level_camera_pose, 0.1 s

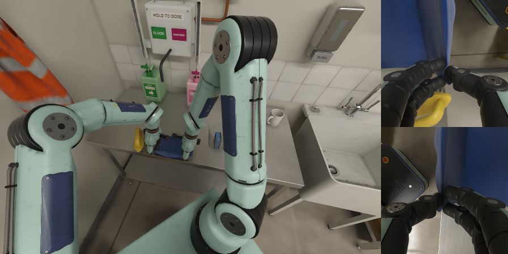R -23 735 443, -14 99 3, 21 0 98, 0, tips 0 -10 177, 15 8 178, -15 8 178. L -203 735 479, -14 99 3, -21 0 -98, 0, tips 0 11 177, 15 -8 178, -15 -8 178. Camera 817, 0 76 65, 100 0 0
R494684361486599503521500598000t500500500i500500500m500500500 L449684370486599503479500402000t500500500i500500500m500500500

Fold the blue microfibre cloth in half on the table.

R494682366494600501521500598000t500521489i500484492m500484492 L449682374494600501479499402000t500479490i500516493m500516493
